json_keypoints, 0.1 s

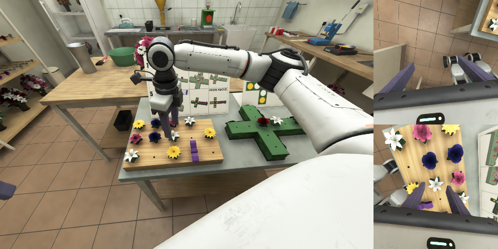R 455 -124 71, -1 -1 -100, 73 -69 0, 62. L 352 308 175, 0 0 -100, 0 -100 0, 128. Base. Head -26 46. Camera 142 -35 428, 62 -30 -73, -44 -90 0
{"right": {"points": [456.2, -123.0, 190.6, 425.3, -95.3, 70.7, 485.3, -151.9, 70.5]}, "left": {"points": [352.3, 308.4, 294.9, 352.4, 234.4, 174.9, 352.3, 382.4, 174.9]}, "base": [0.0, 0.0, 0.000], "head": [-0.452, 0.811]}

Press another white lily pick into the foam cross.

{"right": {"points": [455.9, -123.6, 189.3, 425.5, -95.3, 69.4, 485.5, -151.9, 69.3]}, "left": {"points": [352.1, 308.6, 294.9, 352.2, 234.6, 174.9, 352.1, 382.6, 174.9]}, "head": [-0.451, 0.811]}
